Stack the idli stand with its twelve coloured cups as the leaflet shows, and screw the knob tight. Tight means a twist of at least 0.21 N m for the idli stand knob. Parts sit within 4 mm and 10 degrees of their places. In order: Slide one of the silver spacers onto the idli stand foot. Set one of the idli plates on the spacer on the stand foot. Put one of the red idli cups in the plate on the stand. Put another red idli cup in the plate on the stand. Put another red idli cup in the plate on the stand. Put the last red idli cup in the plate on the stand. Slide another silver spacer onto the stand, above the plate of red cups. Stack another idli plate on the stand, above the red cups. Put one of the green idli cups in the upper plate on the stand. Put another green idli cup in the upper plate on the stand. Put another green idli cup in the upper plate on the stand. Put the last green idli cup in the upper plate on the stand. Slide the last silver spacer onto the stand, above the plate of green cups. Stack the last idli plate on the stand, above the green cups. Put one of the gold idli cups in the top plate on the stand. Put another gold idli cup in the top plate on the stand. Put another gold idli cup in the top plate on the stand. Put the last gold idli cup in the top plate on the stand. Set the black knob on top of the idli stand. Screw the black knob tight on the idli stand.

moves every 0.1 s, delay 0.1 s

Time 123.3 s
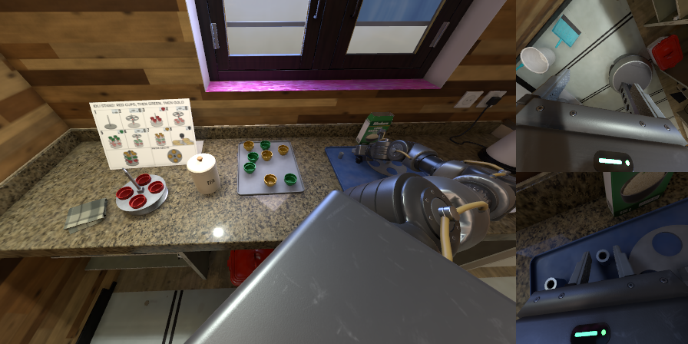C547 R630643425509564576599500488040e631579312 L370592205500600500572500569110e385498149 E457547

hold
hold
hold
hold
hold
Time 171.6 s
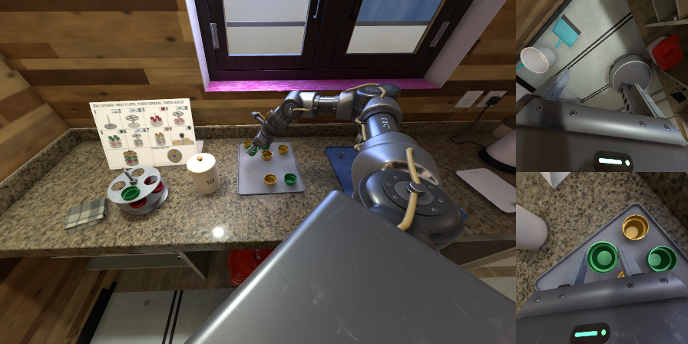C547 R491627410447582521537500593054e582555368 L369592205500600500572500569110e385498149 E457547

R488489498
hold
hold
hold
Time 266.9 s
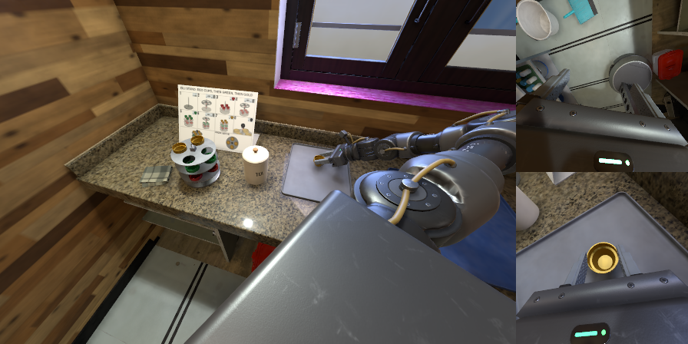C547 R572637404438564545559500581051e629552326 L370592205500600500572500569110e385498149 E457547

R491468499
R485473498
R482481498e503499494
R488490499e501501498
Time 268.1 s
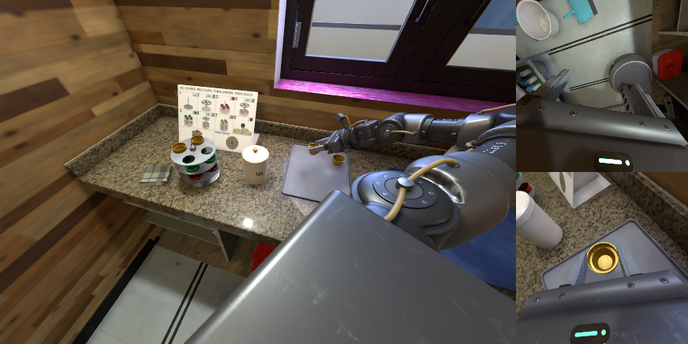C547 R560618402438564546560500580051e631546320 L370592205500600500572500569110e385498149 E457547

R455463491501500501500
R453464491501501501500e494502512
R452466490e491505518
R450468488501500501500
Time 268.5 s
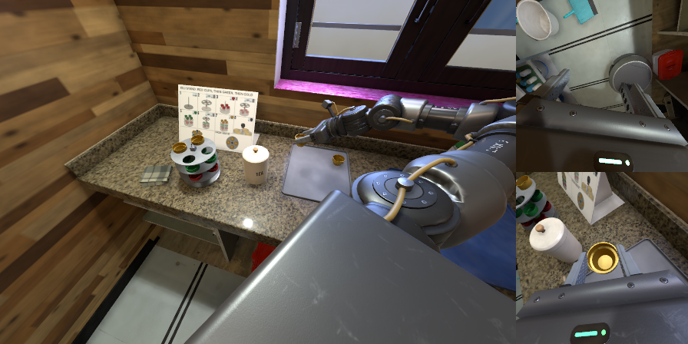C547 R542603398438563547560500580051e630545323 L370592205500600500572500569110e385498149 E457547

R448472487501500502500
R446477486
R443483486501500502500
R441488487
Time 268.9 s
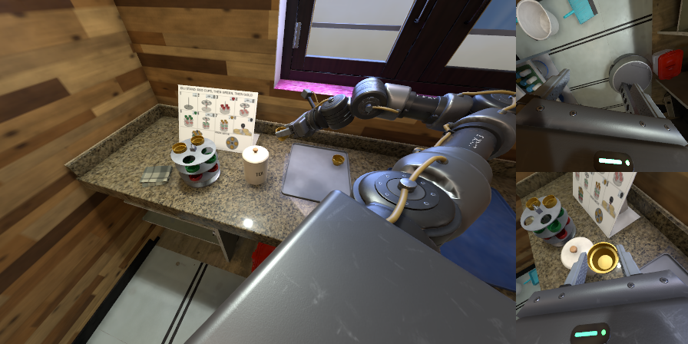C547 R520592393437561548561500580051e623547335 L370592205500600500572500569110e385498149 E457547

R440493487
R439495487
R440498485501500501500
R441499484
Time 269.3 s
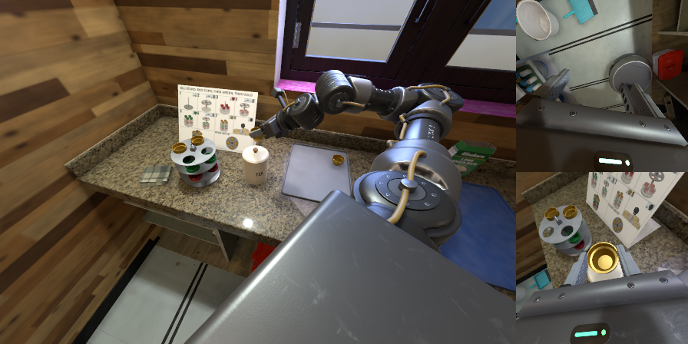C547 R495590387436560548560501580051e605551354 L370592205500600500572500569110e385498149 E457547

R444502485500501500500e429501537
R445503486499502499500e423497533 Le500500500
R445504486499502498500e421492525
R444506484499502498500e422480517
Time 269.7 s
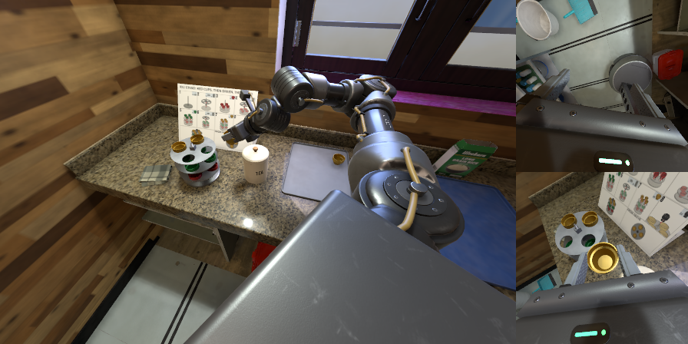C547 R472590381437560549562501579051e576553370 L369591205500600500572500569110e386498149 E457547

R445509485499502498500e423471511
R445508487499503498500e426465502
R446509491498503498500e433476497
R448511496498502498500e440489494
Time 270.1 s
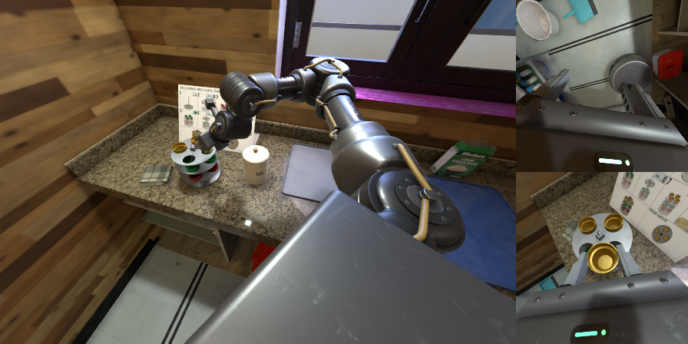C547 R449594375440562550564500577051e545543374 L370592205500600500572500569110e385498149 E457547

R457511500
R469510503
R484506503500500500500
R495502501
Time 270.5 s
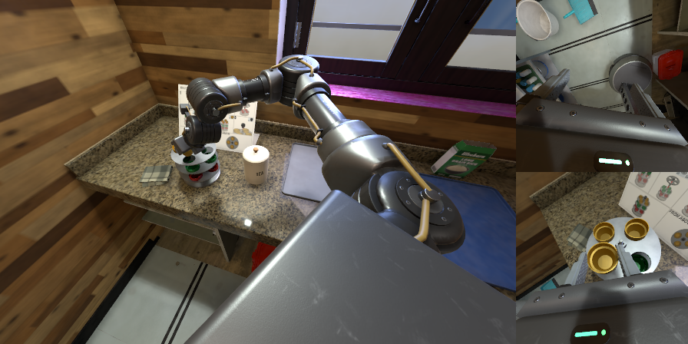C547 R433598375442564550565500576051e526541372 L370592205500600500572500569110e386498149 E457547

hold
hold
hold
R500504500
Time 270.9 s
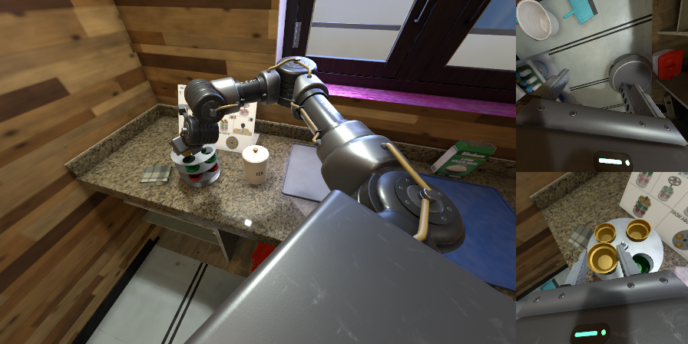C547 R432598375442564550565500576051e524542372 L370592205500600500572500569110e385498149 E457547

R500509500
R500516499
R500519499500500501500
R501520500
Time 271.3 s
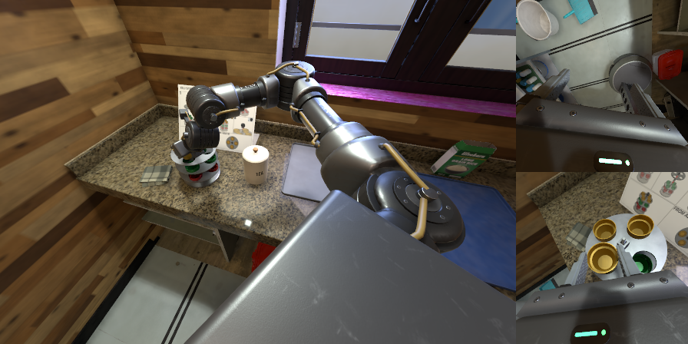C547 R432602375442564550565500576051e524544372 L370592205500600500572500569110e385498149 E457547

R502518501
R501514500
R500509499
hold
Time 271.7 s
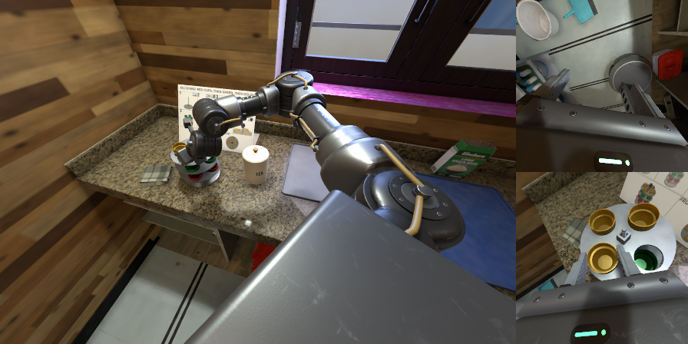C547 R432609375442564550566500576051e525550372 L370592205500600500572500569110e385498149 E457547

hold
hold
R500500500500500500514
R500500500500500500513
hold
